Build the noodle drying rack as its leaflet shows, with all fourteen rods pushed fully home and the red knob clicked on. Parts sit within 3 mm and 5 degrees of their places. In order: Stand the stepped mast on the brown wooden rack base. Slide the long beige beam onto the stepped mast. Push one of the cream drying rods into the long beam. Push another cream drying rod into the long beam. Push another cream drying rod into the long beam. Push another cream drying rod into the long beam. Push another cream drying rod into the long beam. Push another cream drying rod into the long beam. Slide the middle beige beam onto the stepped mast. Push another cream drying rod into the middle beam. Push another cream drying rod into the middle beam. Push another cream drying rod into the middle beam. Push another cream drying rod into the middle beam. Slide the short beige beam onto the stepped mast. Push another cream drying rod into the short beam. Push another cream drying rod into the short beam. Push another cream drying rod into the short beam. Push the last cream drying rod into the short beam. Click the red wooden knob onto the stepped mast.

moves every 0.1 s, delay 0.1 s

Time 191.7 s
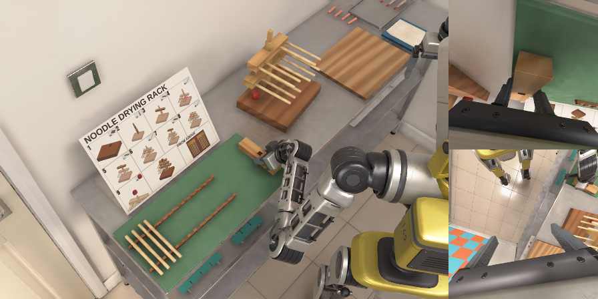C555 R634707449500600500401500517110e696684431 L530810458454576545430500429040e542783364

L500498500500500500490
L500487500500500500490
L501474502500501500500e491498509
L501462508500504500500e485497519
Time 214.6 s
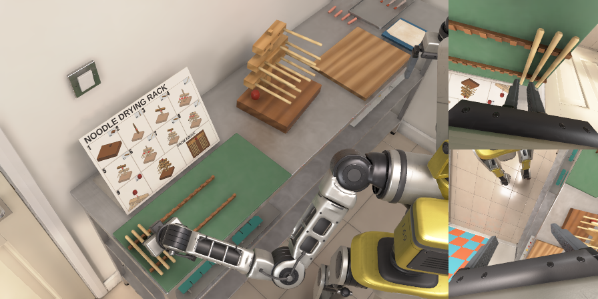C555 R634707449500600500401500517110e696684431 L447799379459582541430501429017e538770344

hold
hold
hold
L501510502
L501518502500501500500
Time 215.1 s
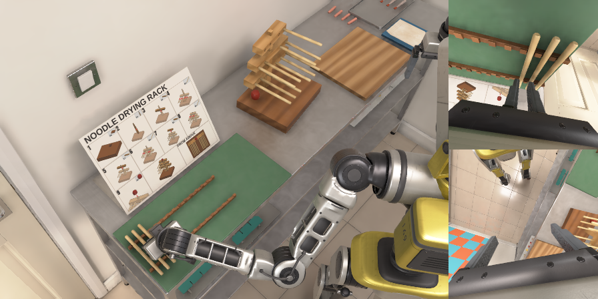C555 R634707449500600500401500517110e696684431 L446802378459582540430500428017e539771345

L501520501
L501517500
L501511500
hold
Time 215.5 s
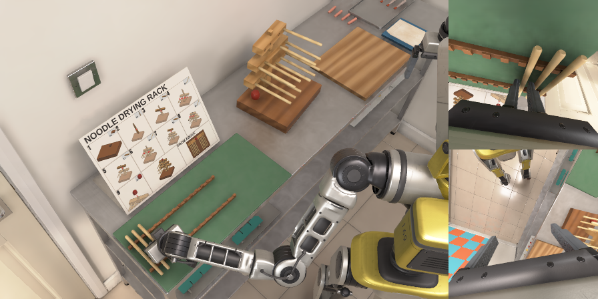C555 R634707449500600500401500517110e696684431 L447809379459582541430500429017e540773346

hold
L500500500499500500483
hold
hold
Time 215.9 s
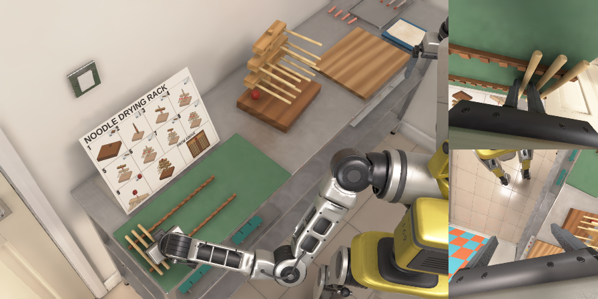C555 R634707449500600500401500517110e696684431 L447810379459582540430500429012e540773347

hold
L500497500
L501487501501500500500
L504477505
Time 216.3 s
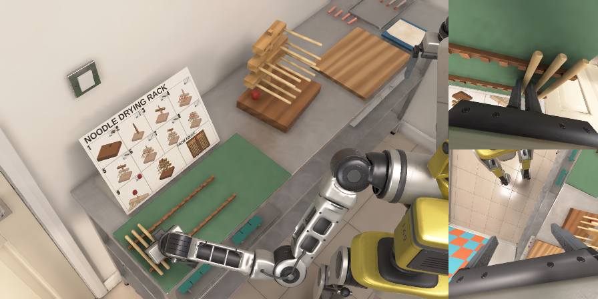C555 R634707449500600500401500517110e696684431 L447809379459582540430500429009e540773347

L515473519503499498500
L527474534505499496500e509508504
L535478542506499495500
L537482543507499494500
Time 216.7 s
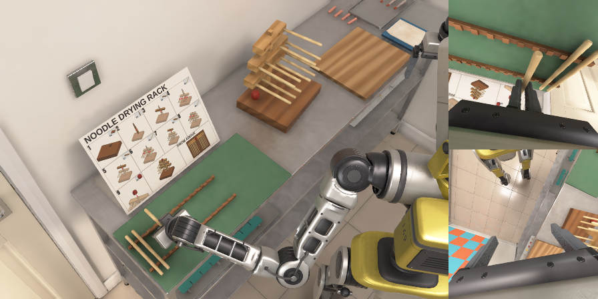C555 R634707449500600500401500517110e696684431 L455798389461581544431505428009e542774346

L537483544507499494500
L536483544507499494500
L534483544507499494500
L534483543507500494500
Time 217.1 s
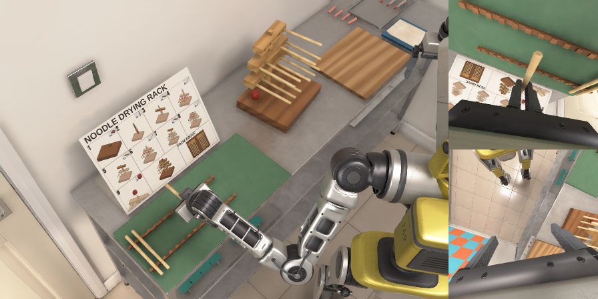C555 R634707449500600500401500517110e696684431 L472790409468579551434520428009e546780351

L535482543507500494500
L536482543507499494500
L536481542507499494500e500510523
L536480542507499495500
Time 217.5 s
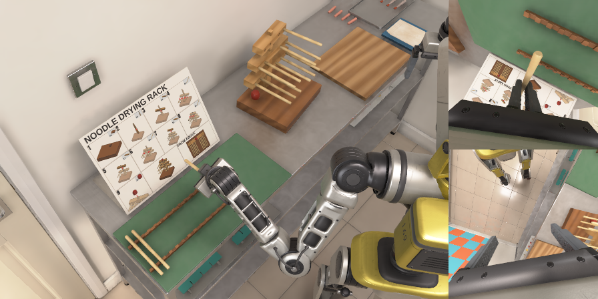C555 R634707449500600500401500517110e696684431 L485783425473577558436531429009e547782356

L535480543507499495500
L535482543507499494500
L535482543507499494500
L535480543507500495500
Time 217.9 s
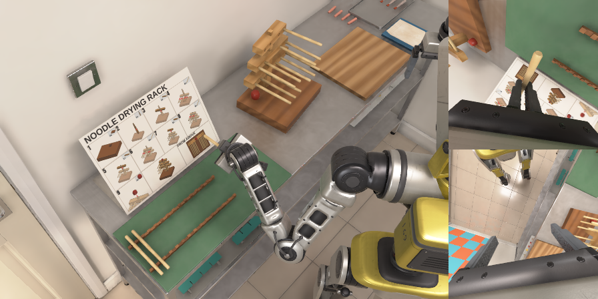C555 R634707449500600500401500517110e696684431 L503774445478572566441544432009e545786370

L535480542507500495500
L535480541507499494500
L536480542507499494500
L537480542507499495500
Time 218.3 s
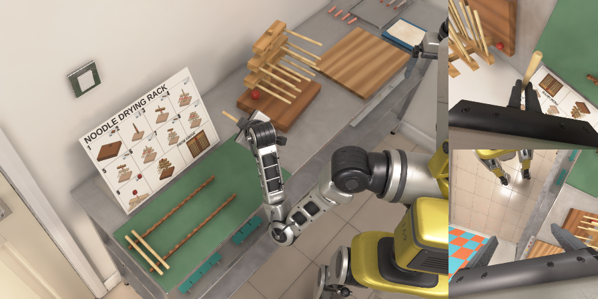C555 R634707449500600500401500517110e696684431 L516766461482568571446554435009e543787380

L537481541506499495500
L538481541507499494500
L536481542507499494500
L534481543507499495500
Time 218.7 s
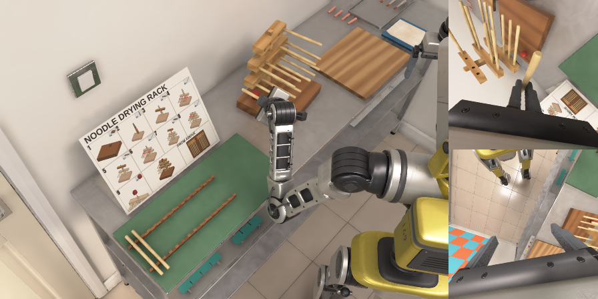C555 R634707449500600500401500517110e696684431 L532758479486562577452564440009e543786397

L533482543507500495500
L535485543507500494500
L536488544508499494500
L535491545508499494500
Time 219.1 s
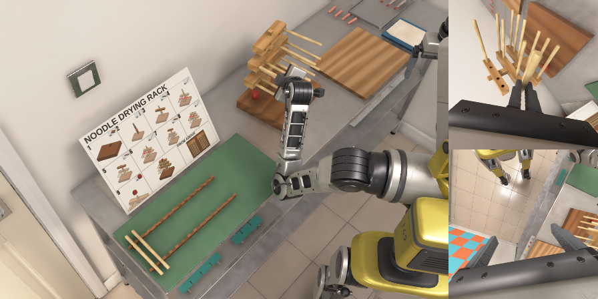C555 R634707449500600500401500517110e696684431 L547751497489555583458573446009e547783414

L534494546508499494500
L533497547508499494500
L532499547508499493500
L529499545507499494500e523494517
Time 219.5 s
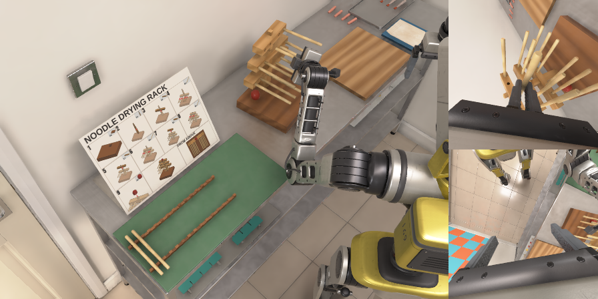C555 R634707449500600500401500517110e696684431 L561748517492546588466582454009e558781425

L514500537505499496500e512493514
L499501526503500498500
L493502514
L494501506
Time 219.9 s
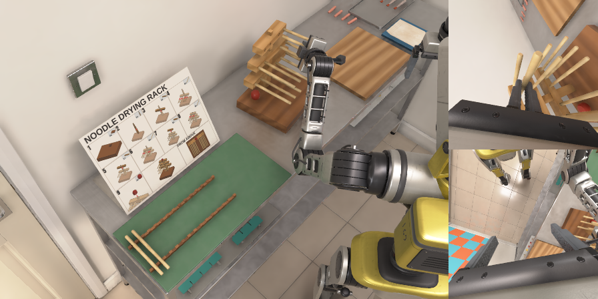C555 R634707449500600500401500517110e696684431 L566748531493541591471586459009e564778431

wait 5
L500501500
hold
hold
hold
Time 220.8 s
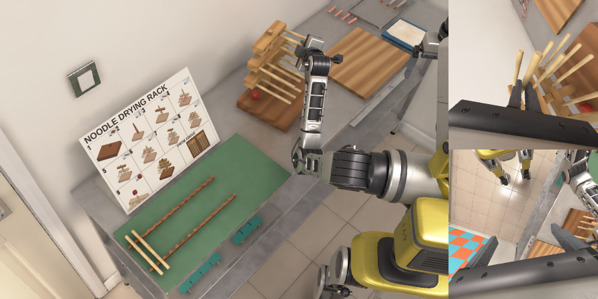C555 R634707449500600500401500517110e696684431 L565748532493541591471586459009e564777432

L498500500
L496500501501500499500
L495500502
L496500503500499500500
L497499503
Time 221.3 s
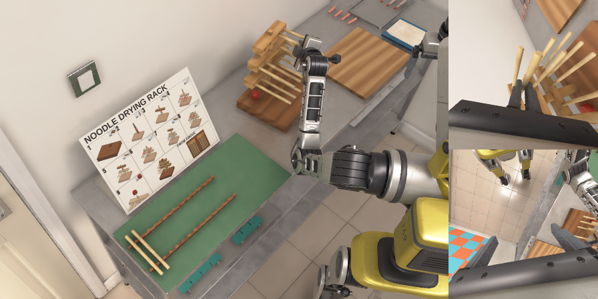C555 R634707449500600500401500517110e696684431 L563748533493540591472587459009e563777432

L497499503
L496499504
L495499504500499499500
L495500503
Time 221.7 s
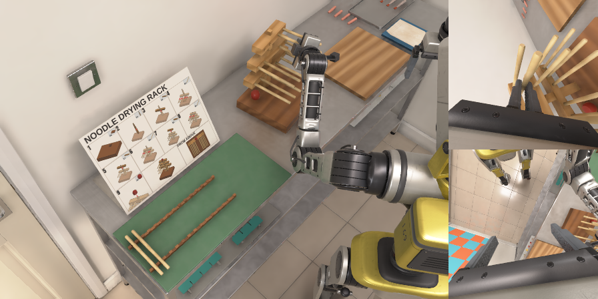C555 R634707449500600500401500517110e696684431 L561748534493541591472587459009e563776433

L496500503
L496500503500499500500
L496500503
L496500503
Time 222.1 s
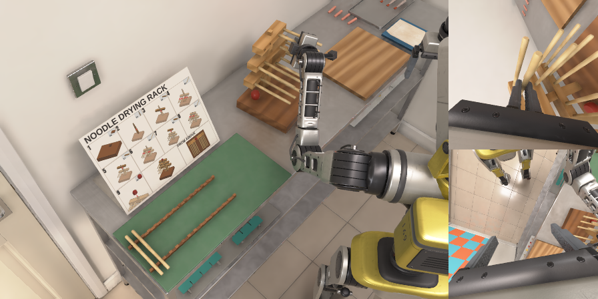C555 R634707449500600500401500517110e696684431 L560748535492541591473587459009e562776433

L496500503
L496500503499499499500
L496500503
L496500503
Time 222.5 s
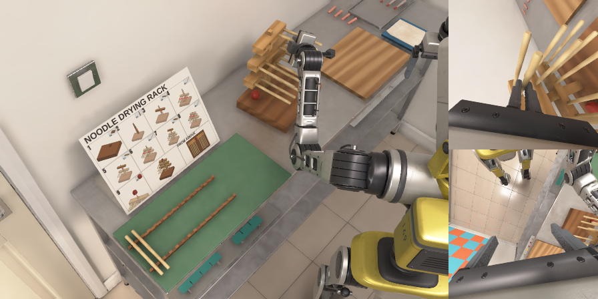C555 R634707449500600500401500517110e696684431 L558748537492541591474587458009e562775434

L496500503
hold
L500501500501499501500
L501501499501499502500
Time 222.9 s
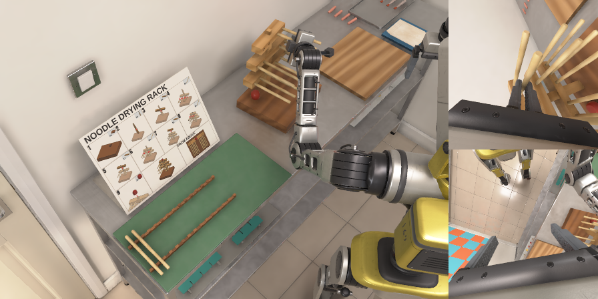C555 R634707449500600500401500517110e696684431 L558748537491541591474587458009e562775434

L502501498501500502500
hold
hold
L500500500
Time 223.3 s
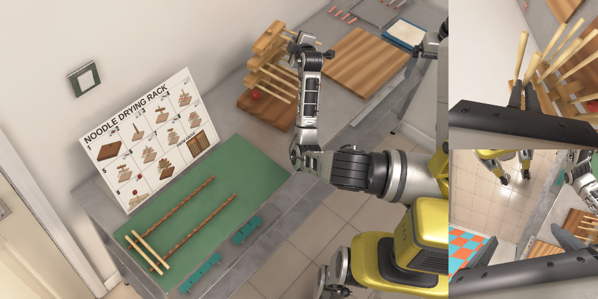C555 R634707449500600500401500517110e696684431 L558748537490540591472587459009e562775434

hold
hold
L500500500500499500514
L500500500500499500510
hold
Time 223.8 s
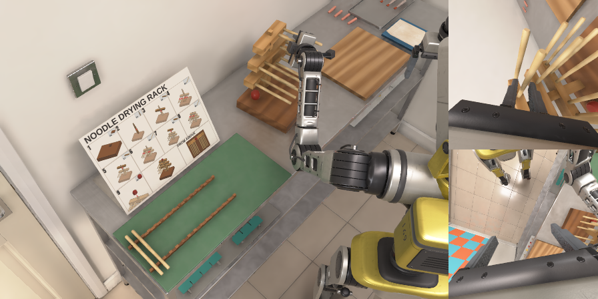C555 R634707449500600500401500517110e696684431 L558748537490540591473587459019e562775434

hold
L497498495
L490493486500501501500
L482494475499501502500
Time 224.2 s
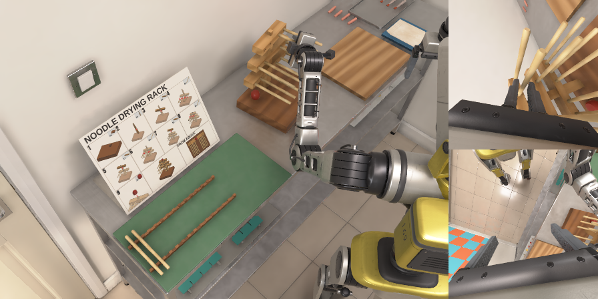C555 R634707449500600500401500517110e696684431 L557747535490540591472587459019e562775433

L475501464496501503500
L470508458494501504500e474510475
L468513455493501505500e472510470
L468515455493501505500e474510467
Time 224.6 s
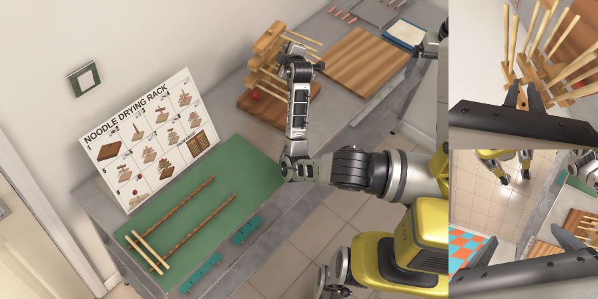C555 R634707449500600500401500517110e696684431 L546748520489545589467583454019e554779426

L470516454493502505500
L470516454492502506500
L468516455492501506500
L466516455492501505503
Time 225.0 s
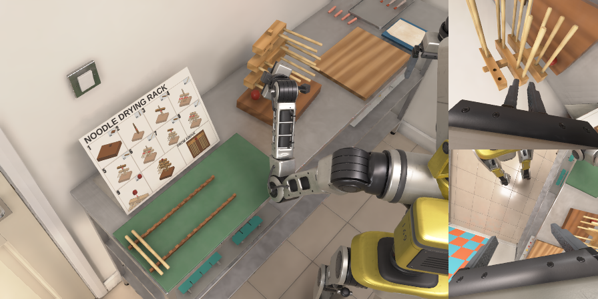C555 R634707449500600500401500517110e696684431 L531756498487553583459574446019e542783408

L465515454493501505500
L466515453493501505500
L467517453492501506495
L467517452492501506500
